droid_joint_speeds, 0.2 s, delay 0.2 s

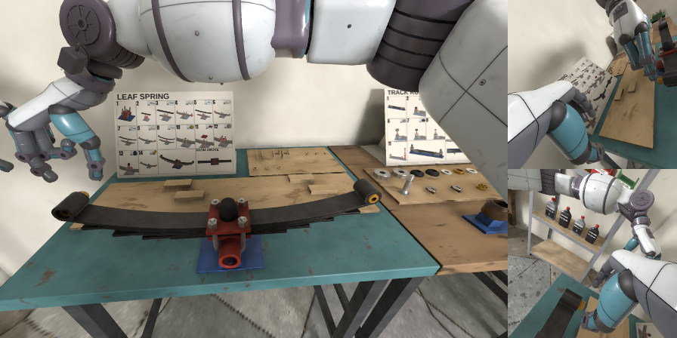R joints 151 7 -96 89 129 -51 -17, 605 313 195, -8 3 -100, -5 100 3, 36, tips 21 19 153, 21 96 154, 9 54 93. L joints -23 97 74 94 128 -63 -43, 711 493 186, 17 -20 -97, -63 73 -26, 57, tips 21 -19 153, 30 -97 155, 6 -96 155. Torso joints 268. Base. Head -4 31. Camera 271 -6 389, 85 -6 -52, -7 -100 0

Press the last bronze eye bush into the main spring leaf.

[-0.03, 0.00, -0.04, 0.06, -0.08, 0.07, 0.07, 0.70, 0.000, 0.000, 0.000, 0.000, 0.000, 0.000, 0.000, 0.000, 0.000, 0.00, 0.00, 0.00, 0.00, 0.00, 0.00, 0.00, 0.52, 0.000, 0.000, 0.000, 0.000, 0.000, 0.000, 0.000, 0.000, 0.000, 0.000, 0.000, 0.000, 0.00, 0.00, 0.00]
